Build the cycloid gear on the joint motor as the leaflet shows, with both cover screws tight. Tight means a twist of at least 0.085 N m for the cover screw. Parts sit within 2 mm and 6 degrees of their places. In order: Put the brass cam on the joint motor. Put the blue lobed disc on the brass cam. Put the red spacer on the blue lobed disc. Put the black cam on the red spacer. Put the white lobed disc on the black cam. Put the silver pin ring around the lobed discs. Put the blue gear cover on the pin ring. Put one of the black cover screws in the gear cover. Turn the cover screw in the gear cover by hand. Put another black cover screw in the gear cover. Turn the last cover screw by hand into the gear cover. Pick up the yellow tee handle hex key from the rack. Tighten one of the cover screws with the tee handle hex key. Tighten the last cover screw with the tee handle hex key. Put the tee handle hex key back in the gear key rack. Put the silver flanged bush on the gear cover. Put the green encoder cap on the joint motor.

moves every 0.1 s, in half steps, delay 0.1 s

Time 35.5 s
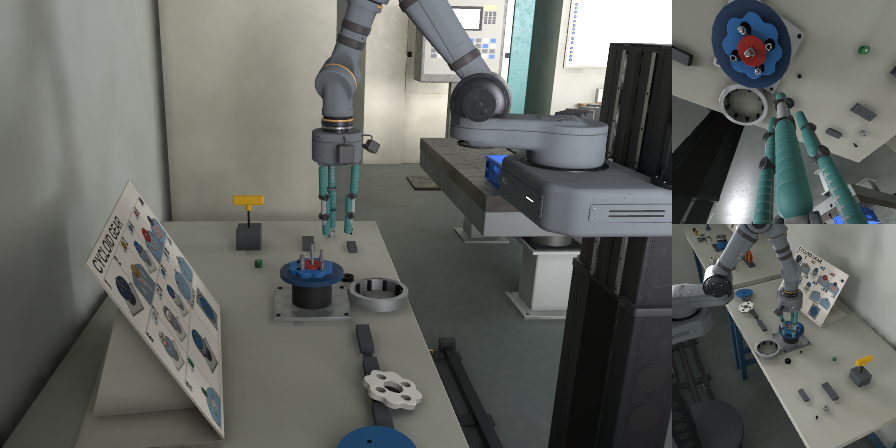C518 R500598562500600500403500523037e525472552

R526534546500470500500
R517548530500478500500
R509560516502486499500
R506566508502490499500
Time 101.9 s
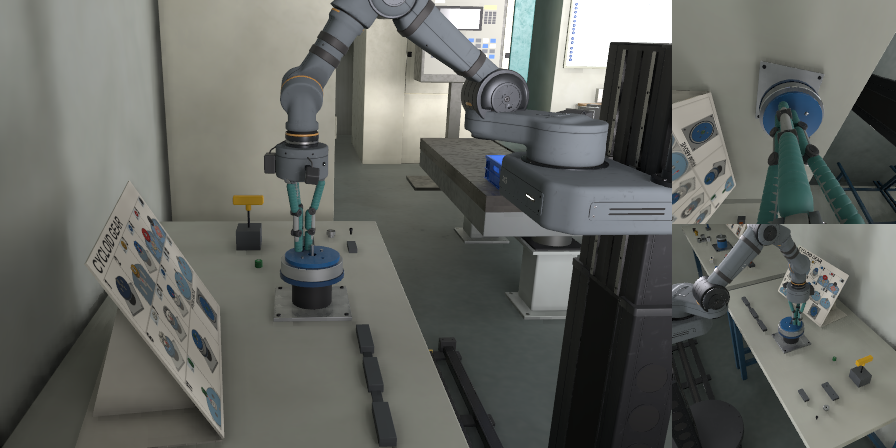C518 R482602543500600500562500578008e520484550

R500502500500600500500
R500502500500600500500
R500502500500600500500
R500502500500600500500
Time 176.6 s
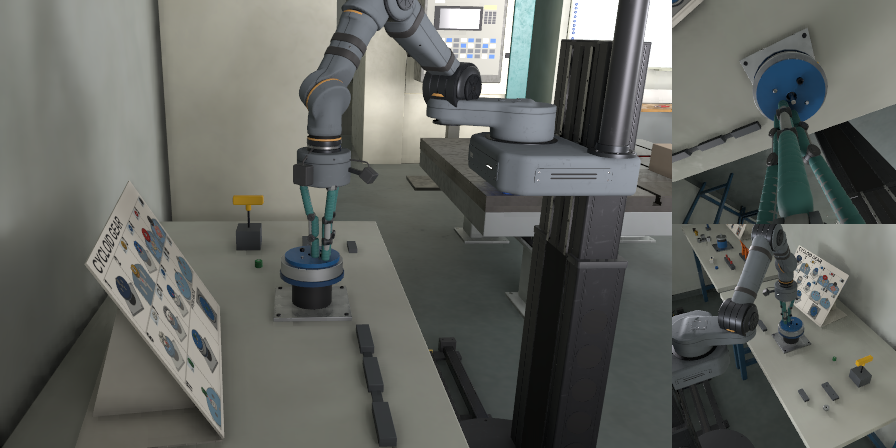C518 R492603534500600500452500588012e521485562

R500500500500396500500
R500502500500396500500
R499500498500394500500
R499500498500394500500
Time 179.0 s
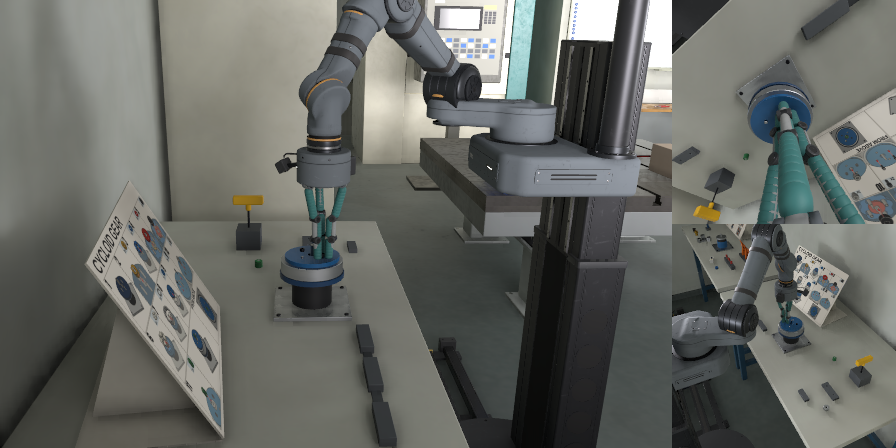C518 R492603534500600500523500403009e522486562

R499500498500542500500
R500500500500568500500
R500500500499590498500
R500500500499602498500e500504504
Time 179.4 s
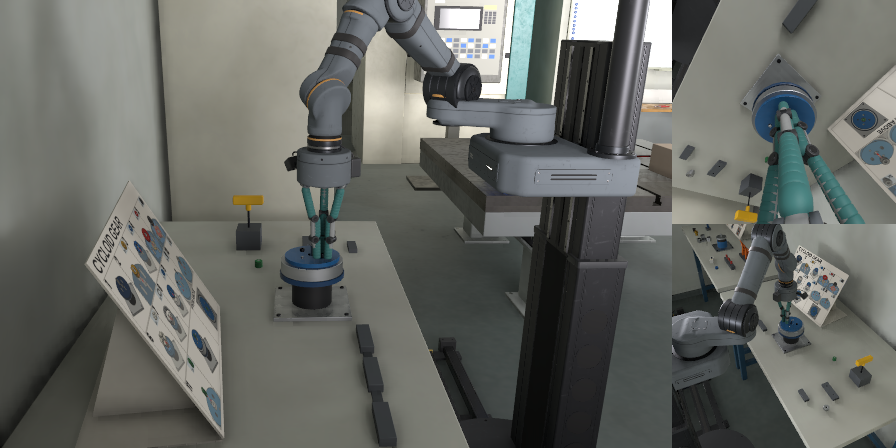C518 R492603534499600500487500401008e522486562

R500498500500604500500
R500498500500604500500
R500498500500606500500
R500498500500606500500
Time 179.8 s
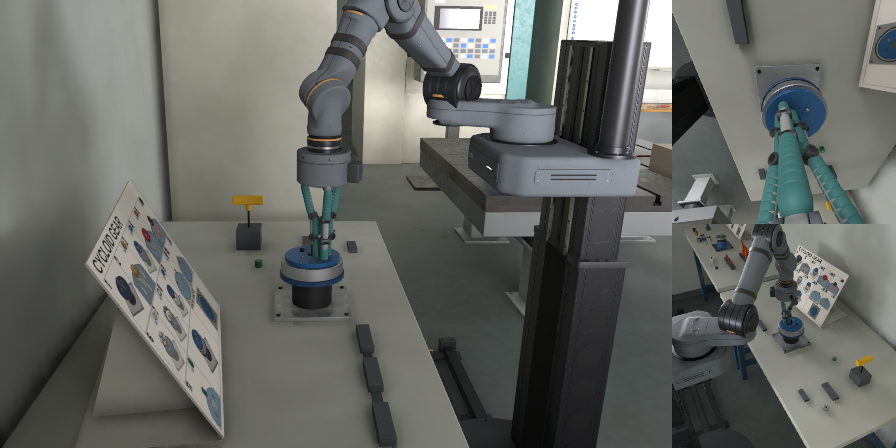C518 R492603534500600500421500439008e522486562

R500498500497606499500
R500498500497606499500
R500498500500604500500
R500498500500604500500
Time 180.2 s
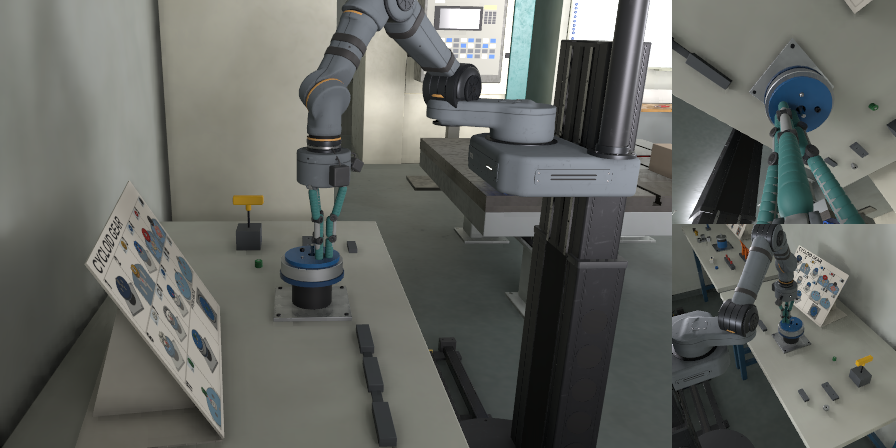C518 R492603534500600500401500513008e521486562

R500498500500606500500e502502506
R500498500499606498500
R500498500497604499500
R500498500498604501500
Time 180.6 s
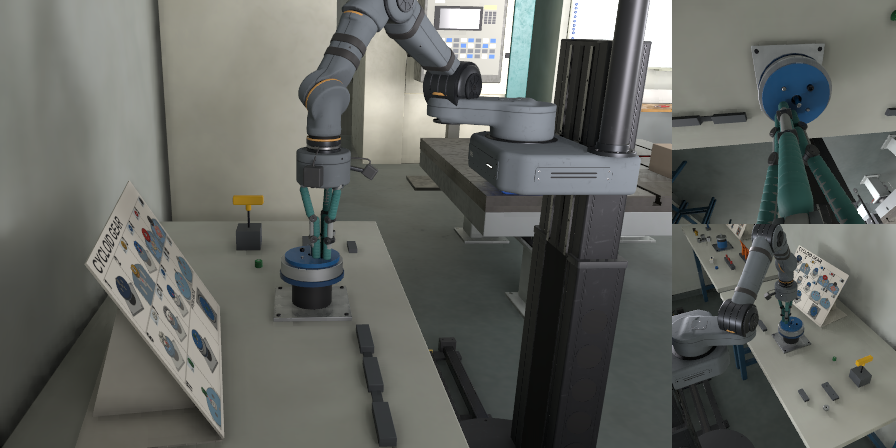C518 R492603534500600500438500579008e521486562

R500498500500606500500
R500498500500606500500
R500498500500604500500
R500498500500604500500
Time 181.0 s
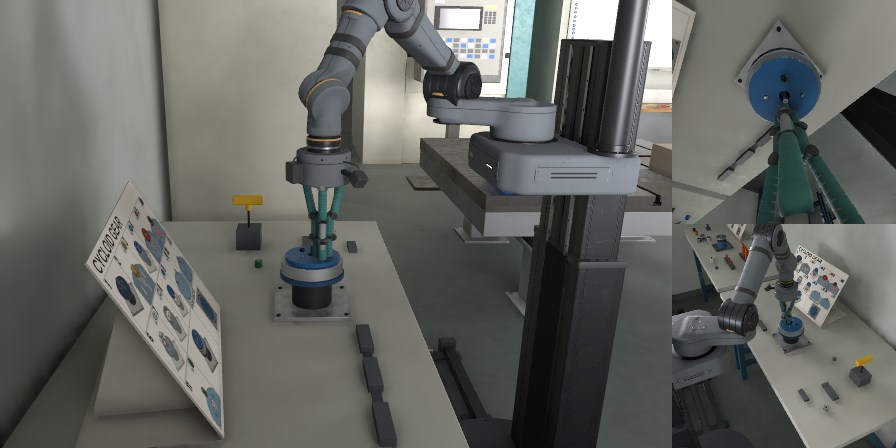C518 R492603534500600500512500599008e521486562

R500498500500606500500
R500498500500606500500
R499498498500604500500
R500498500500604500500
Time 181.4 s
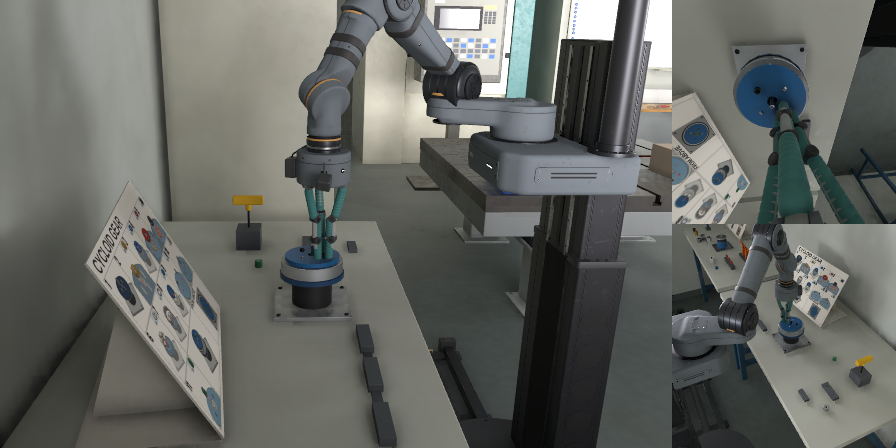C518 R492603534500600500578500562008e521485561

R500498500500606500500e503502503
R500498500500606500500
R500498500500604500500
R499498498500596500500
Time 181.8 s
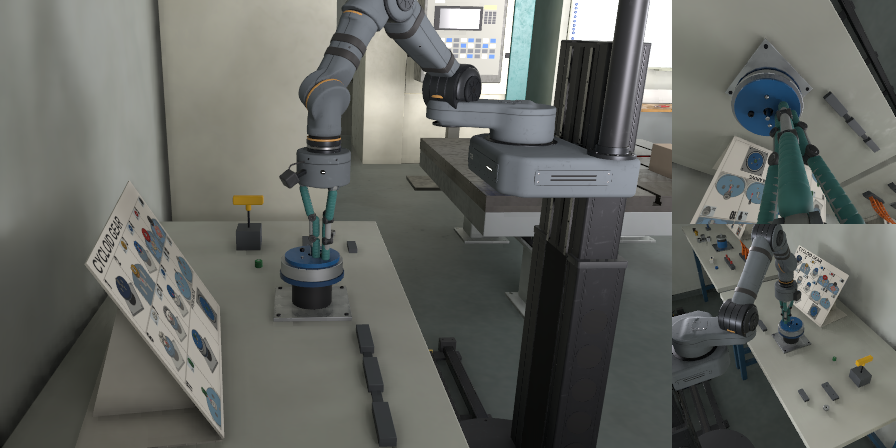C518 R492603534500600500599500489008e521486562

R499498498500582500500
R499498498500558500500
hold
R499498498498506501500
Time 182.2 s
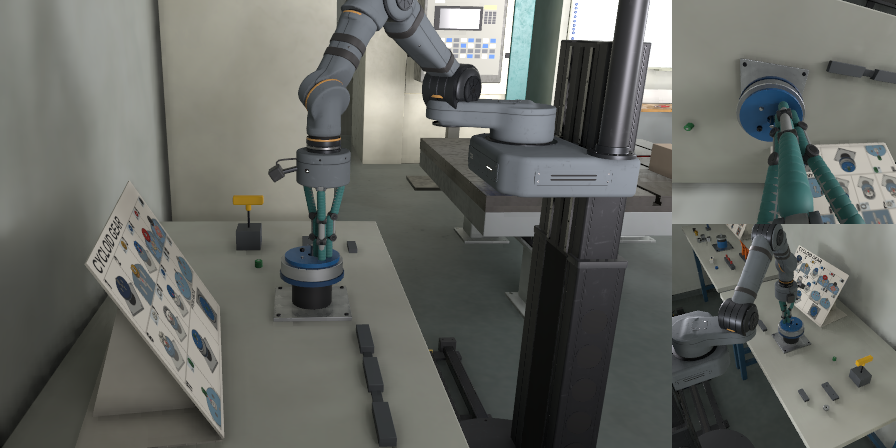C518 R492603534500600500581500441008e521485561

hold
hold
hold
R499498498500500500514
R499498498500500500504
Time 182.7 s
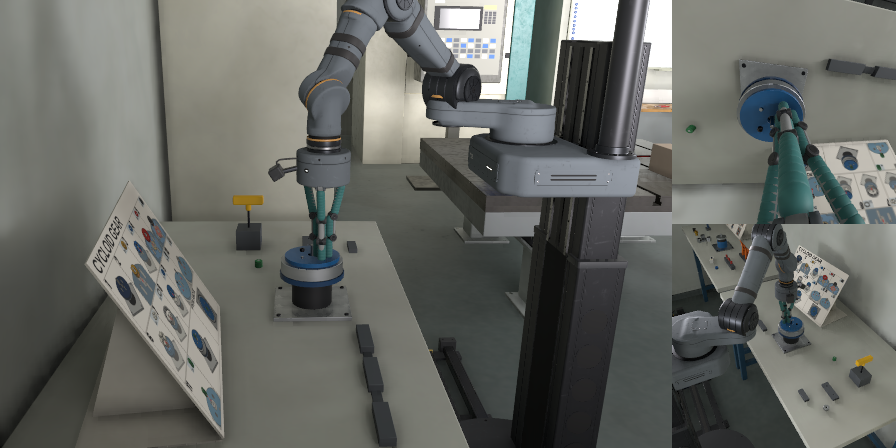C518 R492603534500600500580500440008e521485561

R499498498500484500500
R503500501500456500500
R501500502500430500500
R501500502500410500500
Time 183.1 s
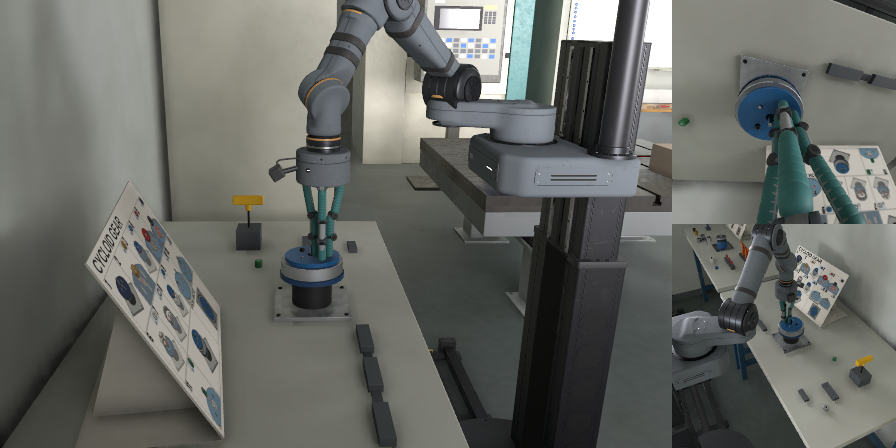C518 R492603534500600500588500453013e521485561

R501500502500400500500
R503500501500396500500
R500500500500394500500
R500502500500394500500
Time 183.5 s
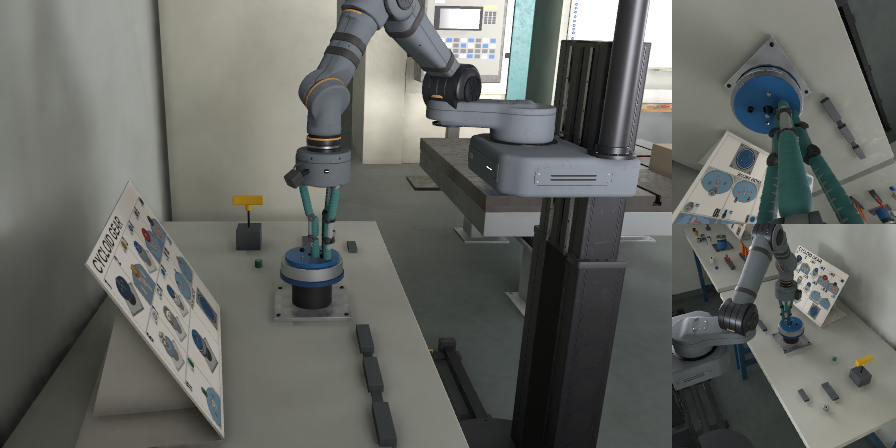C518 R493603534500600499598500521013e521485561

R500502500500396500500
R500500500500396500500
R500498500500394500500
R500500500500394500500
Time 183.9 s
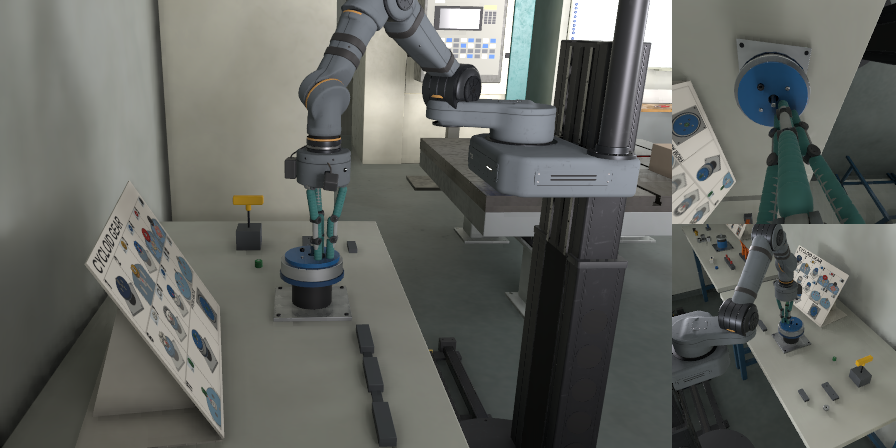C518 R492603534500600500554500584013e521485561

R498500501500394500500
R498500501500396500500
R498500501500396500500
R500500500500394500500
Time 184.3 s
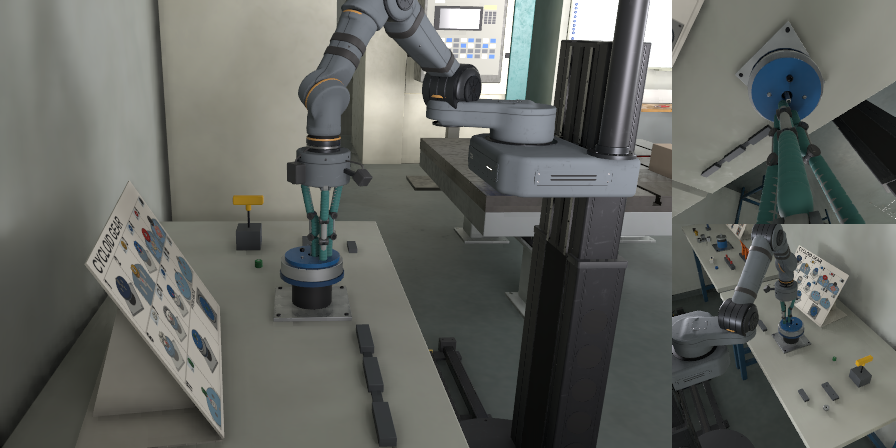C518 R492603534500600500479500598013e521485561

R500500500500394500500
R500500500500396500500
R500500500500396500500e502506506
R500500500500394500500
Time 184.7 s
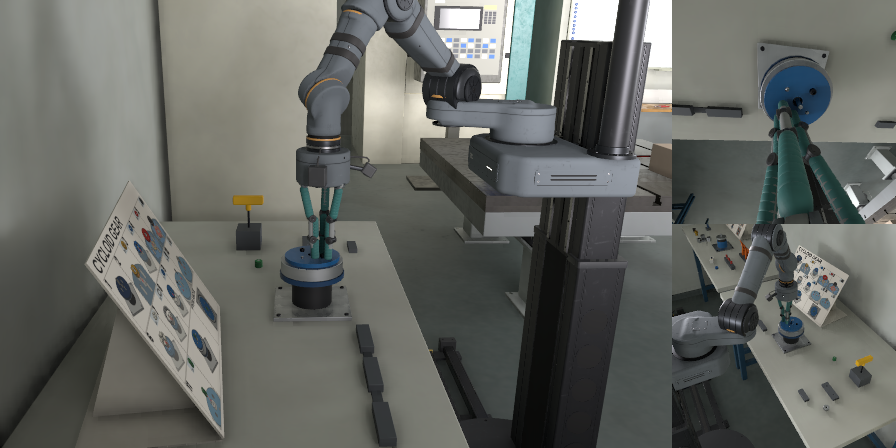C518 R492603534500600500416500555013e521485562

R503500501500394500500
R502500499500396500500
R499500498500396500500
R497500499501394502500
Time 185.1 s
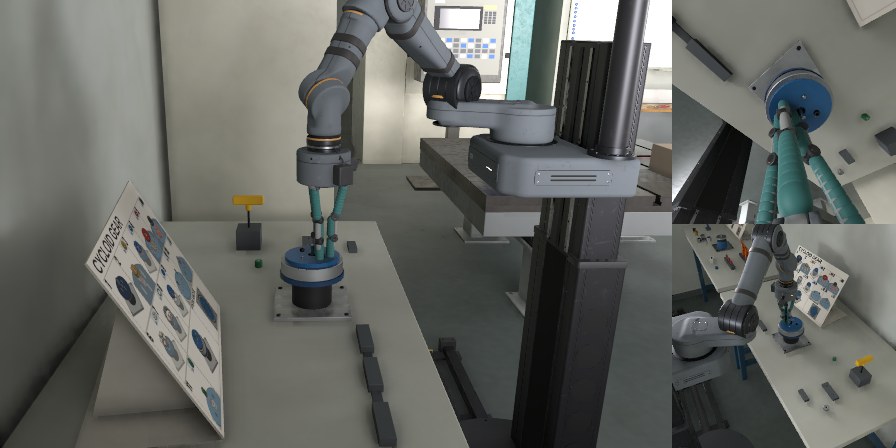C518 R493603534500600500402500480013e522486562

R498500501501394502500
R502500499500396500500
R502500499500396500500
R500500500500394500500
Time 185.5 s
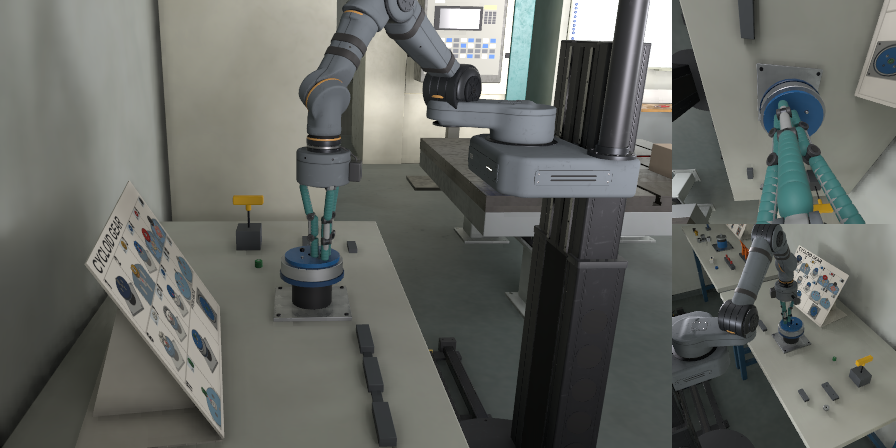C518 R492603534500600500445500417013e522486562

R500500500500402500500
R500500500500418500500
R498500501501444502500
R498500501501474502500
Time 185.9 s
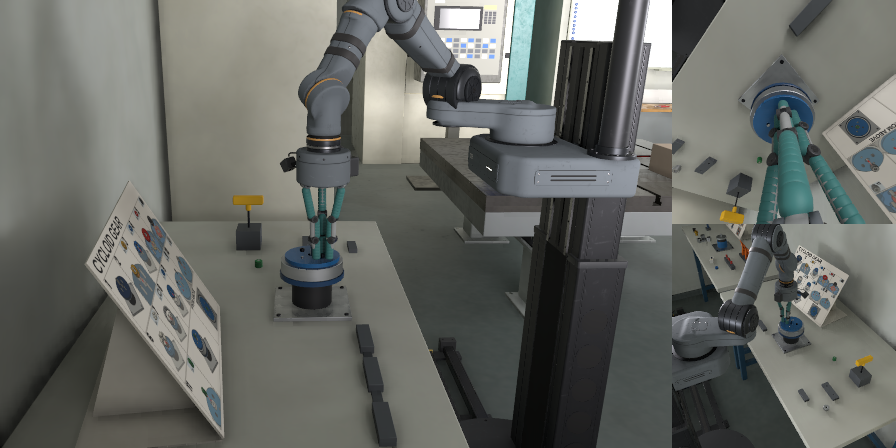C518 R493603534500600500512500401013e522486562

hold
hold
R502498499
hold
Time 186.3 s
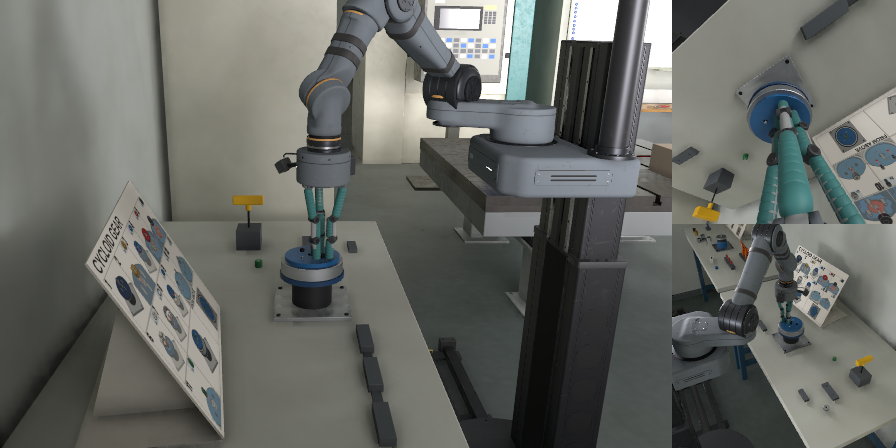C518 R492603534499600500523500403013e522486562

R502498499500500500494
R500500500
hold
hold
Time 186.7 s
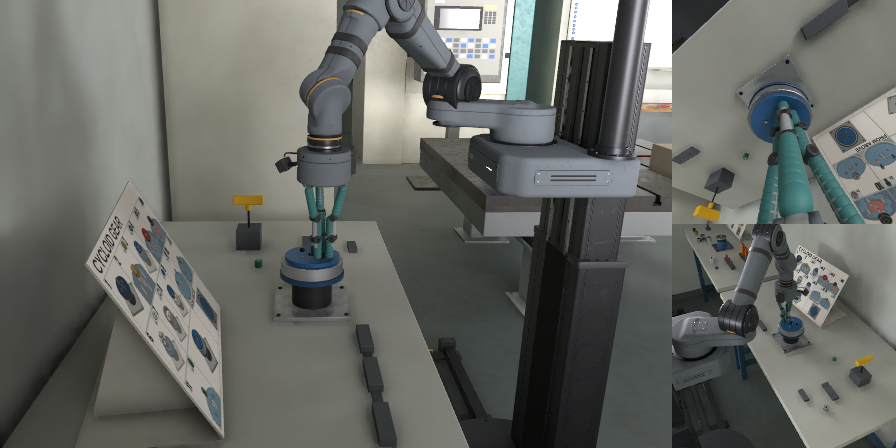C518 R493603534499600500523500403009e522486562

hold
R499500498500500500497
R499500498500516500497
R499500498500542500497
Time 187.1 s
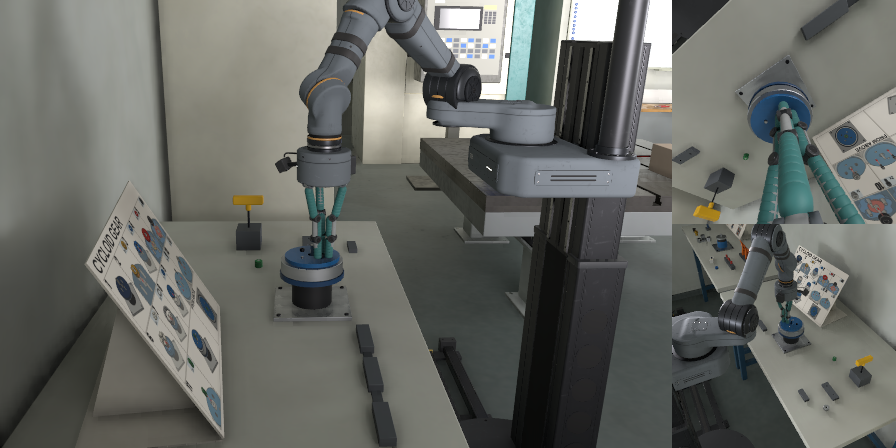C518 R493603534499600500522500403008e522486562

R500500500499570498500
R500500500499590498500
R502500499500602500500
R502500499500604500500e502502504
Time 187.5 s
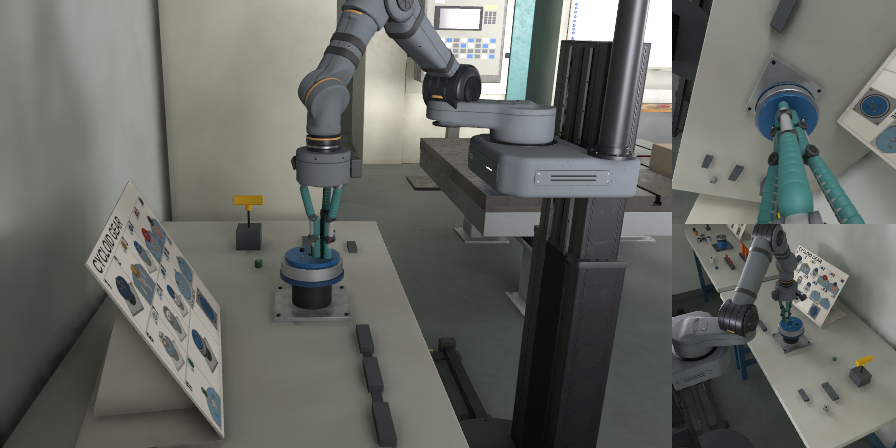C518 R493603534500600500468500405008e522486562

R502500499500604500500
R500500500500606500500
R500500500499606498500
R500500500497606499500
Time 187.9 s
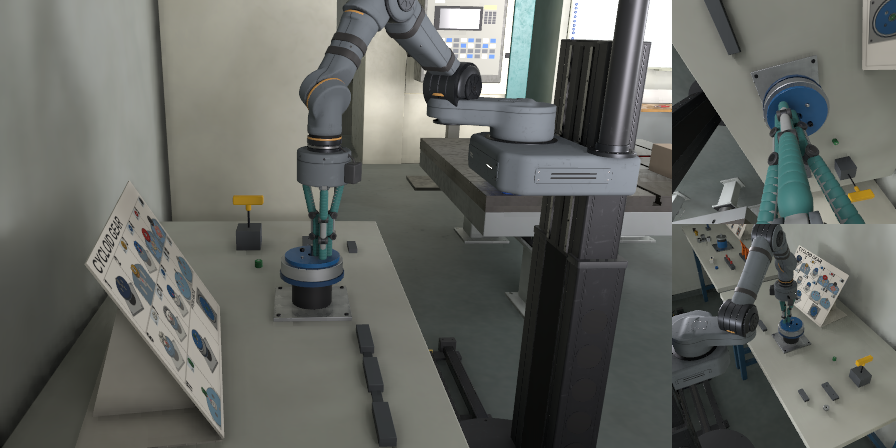C518 R492603534500600501410500456008e522486562

R500500500498604501500
R500498500500604500500
R500500500499606498500
R500500500499606498500
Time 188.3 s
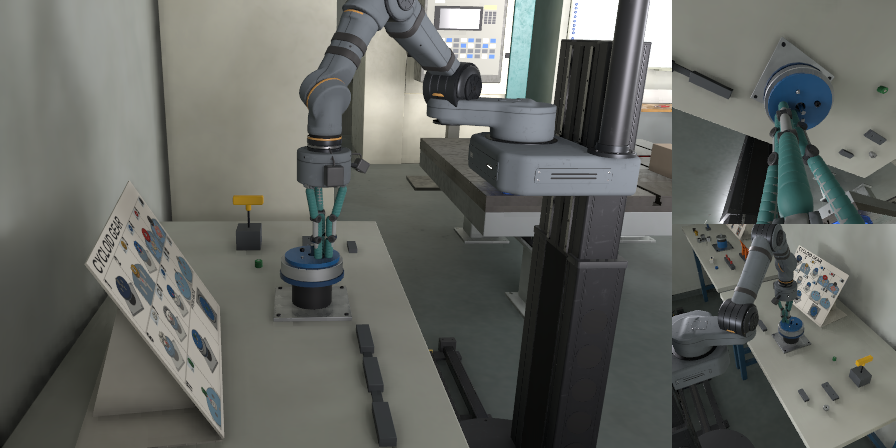C518 R492603534500600500402500522008e522485562

R500500500500604500500e502504504
R500500500500604500500
R500500500500606500500
R500500500500606500500
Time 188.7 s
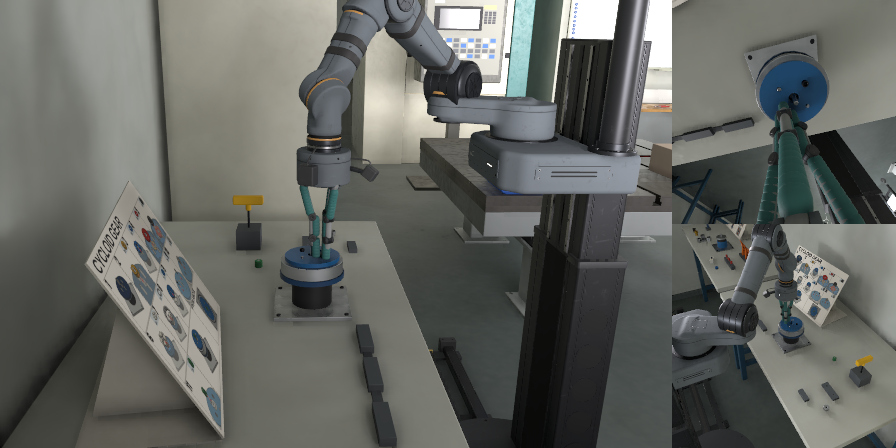C518 R492603534500600500446500584008e522486562

R500498500498604501500
R499498498498604501500
R499498498500606500500
R499498498500606500500
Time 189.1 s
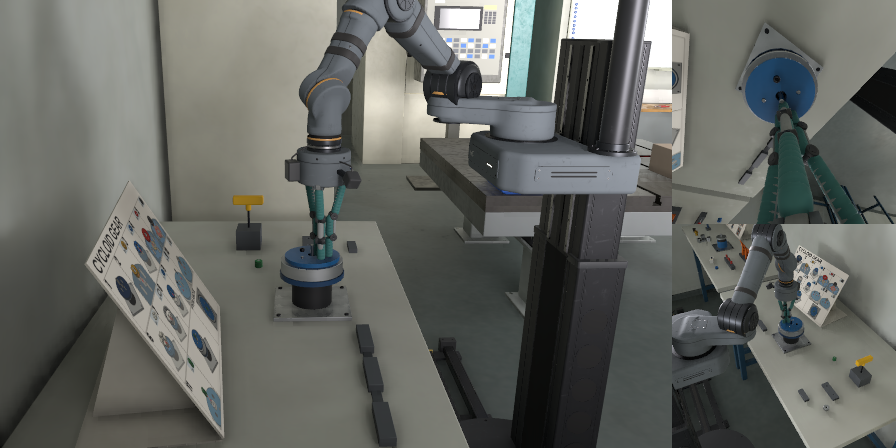C518 R492603534500600500530500595008e521486562

R500498500498606501500
R500498500498604501500
R499498498500604500500
R499498498500604500500
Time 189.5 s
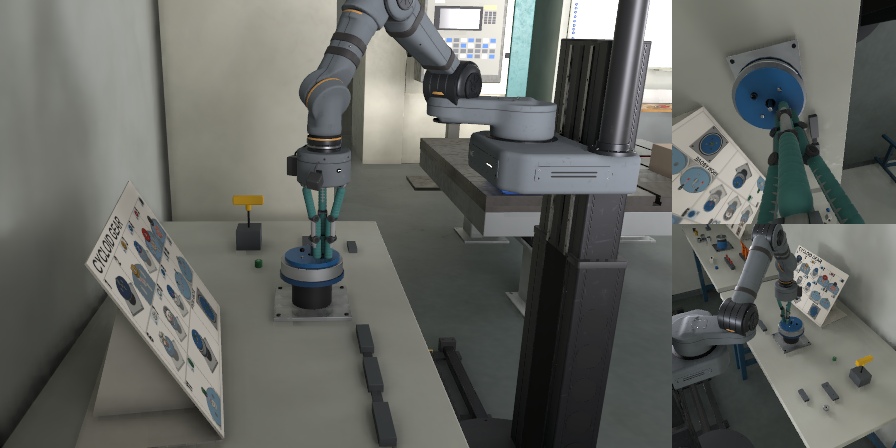C518 R492603534500600500589501546008e521485562

R500498500500606500500
R500498500500606500500
R500498500500596500500
R500498500498582501500
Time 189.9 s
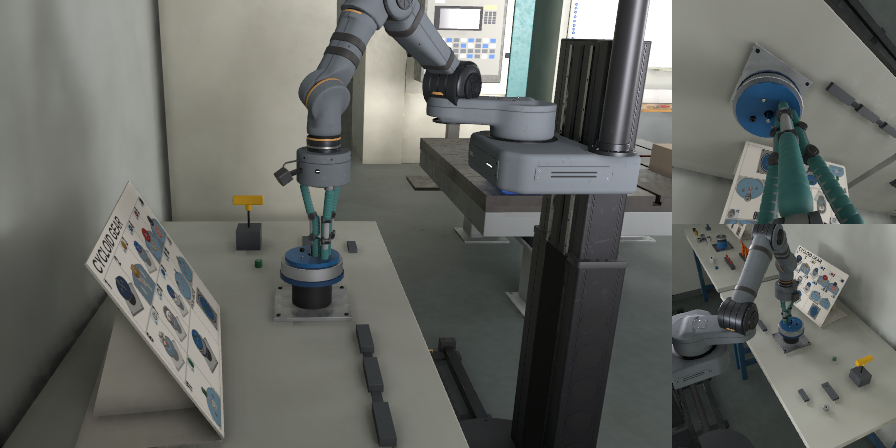C518 R492603534500600500596500471008e521485561

R500498500498558501500
R500498500500526500500
hold
hold
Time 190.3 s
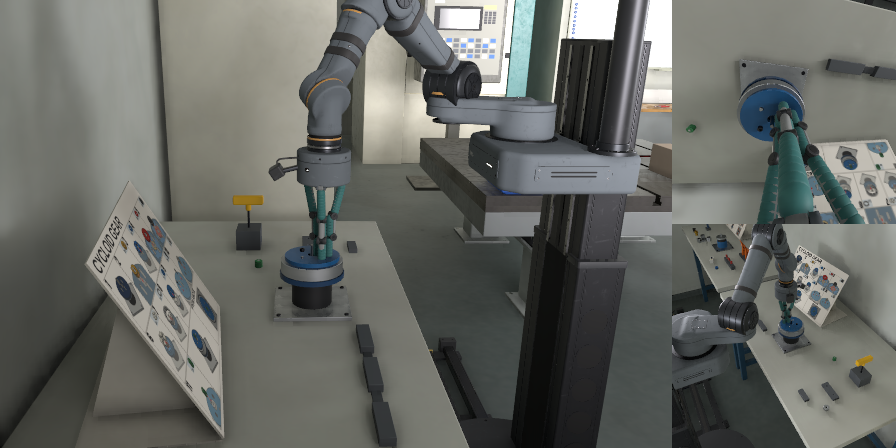C518 R493603534499600500580500440008e521485561

R500498500500500500500
hold
R500498500500500500504
hold
R500500500500484500500e504506505
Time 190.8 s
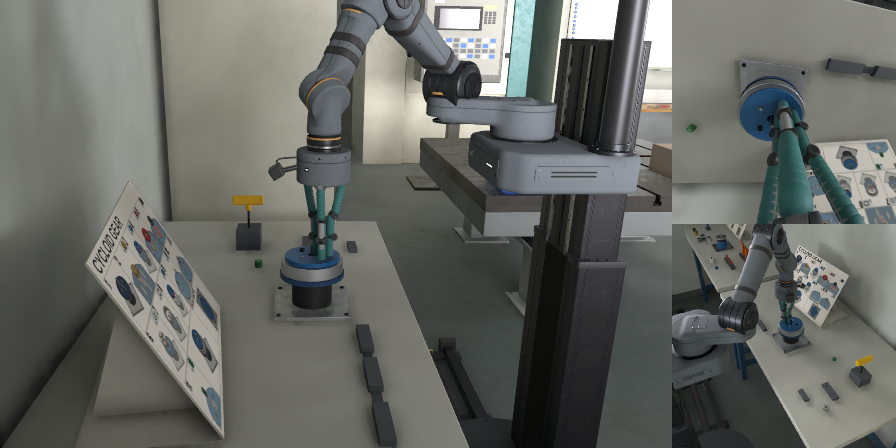C518 R492603534499600500580500440013e521485561

R500500500500458500500
R502500499500430500500
R502498499500410500500
R503502501500398500500
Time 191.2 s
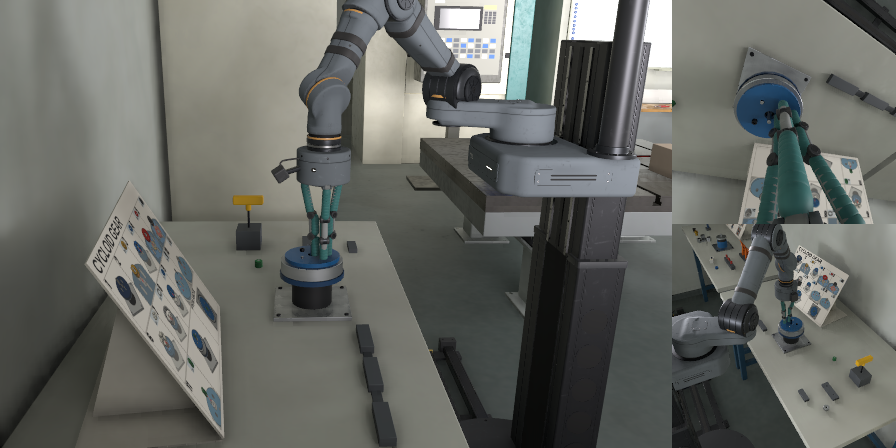C518 R493602534499600499597500474013e522485562

R500500500500396500500
R500500500500396500500
R498500501500394500500
R501502502500394500500
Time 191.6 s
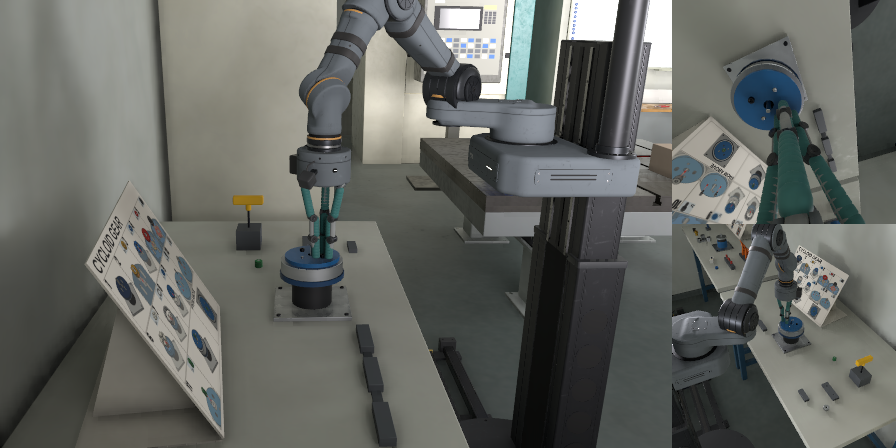C518 R493603534500600499587501549013e522485562

R500502500500396500500
R500500500500396500500
R500500500501394502500
R500500500501394502500
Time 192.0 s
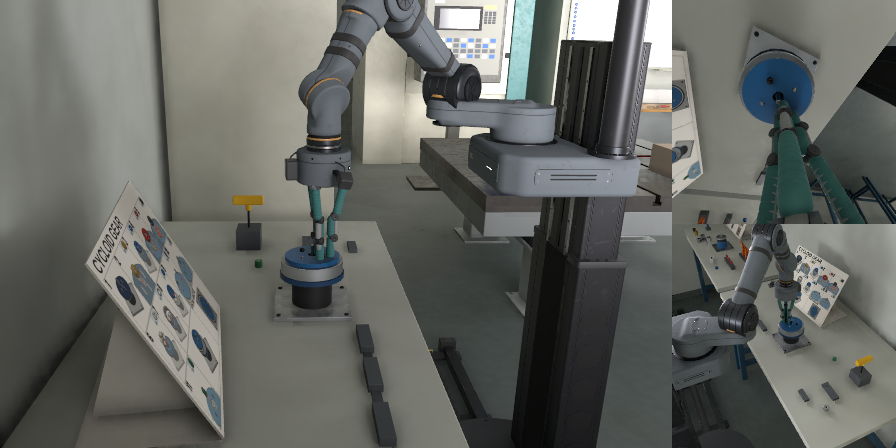C518 R492603534500600499528501596013e521485562

R500500500500396500500
R500498500500396500500
R500500500500394500500
R500500500500394500500
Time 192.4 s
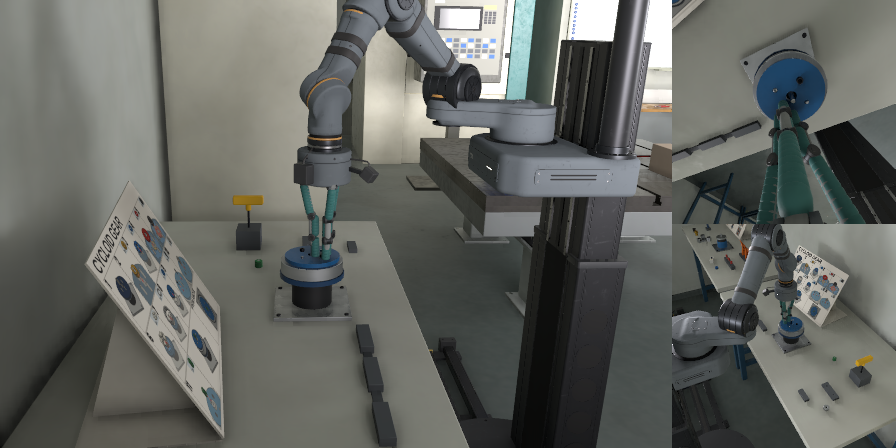C518 R493603534500600499452500588013e522485562

R498500501502396499500
R498500501502396499500
R502500499500394500500
R502500499500394500500
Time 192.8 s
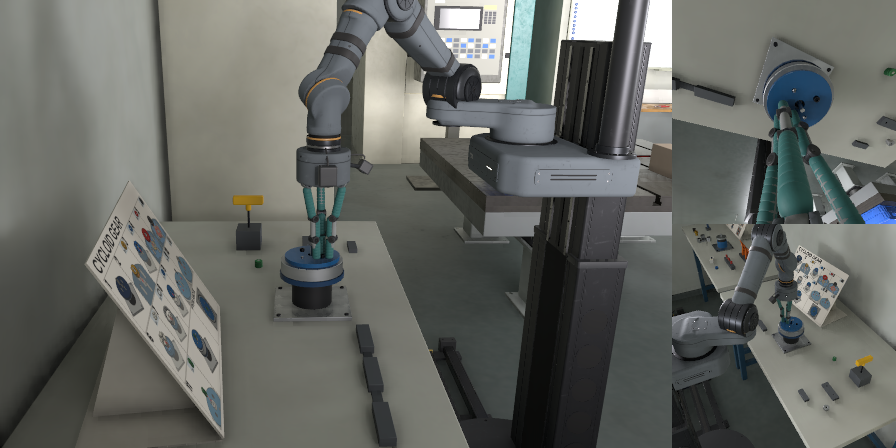C518 R492603534500600500404500528013e521485562

R500498500500396500500
R499500498500396500500
R500500500500394500500
R500500500501394502500
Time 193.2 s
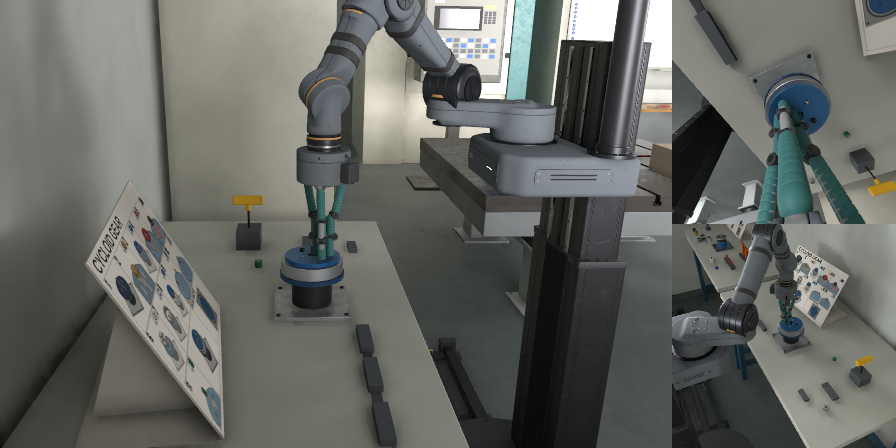C518 R493603534500600500412500453013e522485562

R500500500501396502500e502504506
R500500500500396500500
R501500502500394500500
R500502500500402500500
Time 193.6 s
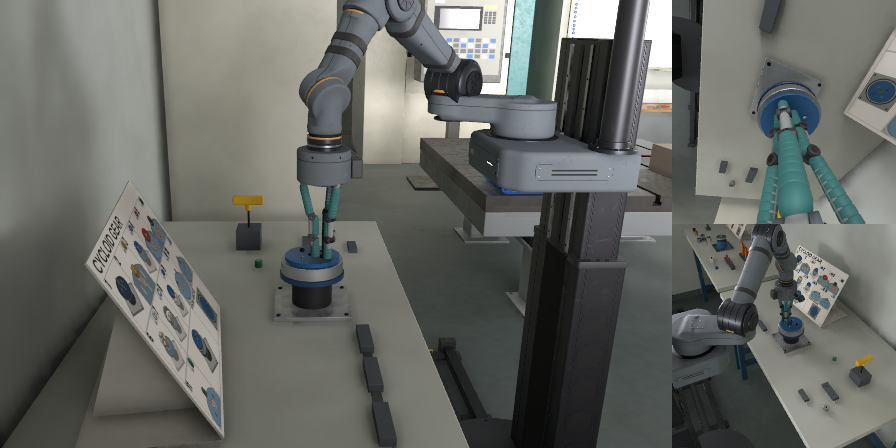C518 R493602534500600500471500404013e522486562

R499500498500418500500
R500500500500444500500
R501500502500474500500
hold
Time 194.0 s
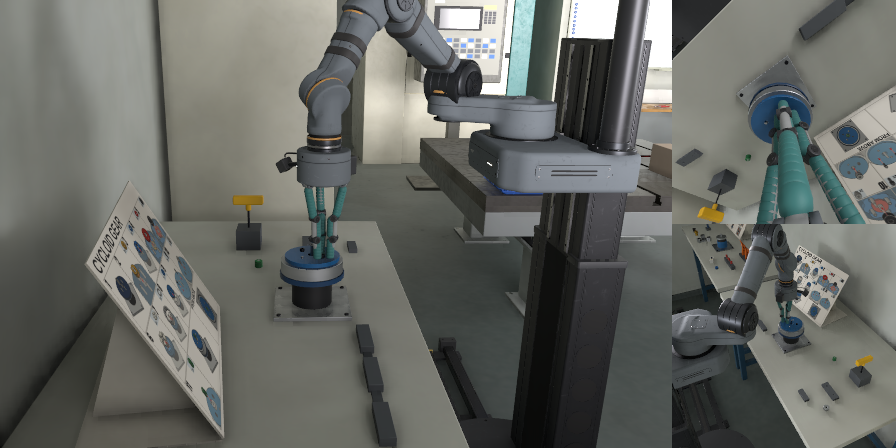C518 R493603534500600500523500403013e521486562

hold
R497500499
R497500499500500500494
hold
hold
